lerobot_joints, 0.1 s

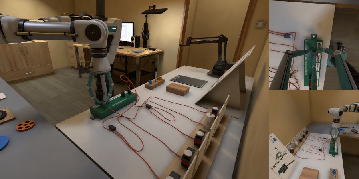R joints 104 82 -97 129 -90 89 74, 364 -300 47, 0 0 -100, -89 45 0, 16, tips 0 -14 198, 13 7 199, -13 7 199. Torso joints 255. Camera 822 -641 358, -58 71 -40, 77 64 1
{"j1.pos": 103.6, "j2.pos": 81.5, "j3.pos": -97.4, "j4.pos": 128.6, "j5.pos": -89.9, "j6.pos": 88.8, "j7.pos": 73.6, "grip.pos": 9, "thumb_x.pos": 0.0, "thumb_y.pos": -13.9, "thumb_z.pos": 198.5, "index_x.pos": 13.0, "index_y.pos": 6.5, "index_z.pos": 199.0, "middle_x.pos": -12.8, "middle_y.pos": 6.8, "middle_z.pos": 199.4, "t1.pos": 255.4}

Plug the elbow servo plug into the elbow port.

{"j1.pos": 103.6, "j2.pos": 81.5, "j3.pos": -97.4, "j4.pos": 128.6, "j5.pos": -89.9, "j6.pos": 88.8, "j7.pos": 73.6, "grip.pos": 0, "thumb_x.pos": 0.0, "thumb_y.pos": -11.6, "thumb_z.pos": 197.8, "index_x.pos": 8.8, "index_y.pos": 5.7, "index_z.pos": 197.9, "middle_x.pos": -7.4, "middle_y.pos": 4.5, "middle_z.pos": 197.6, "t1.pos": 255.4}
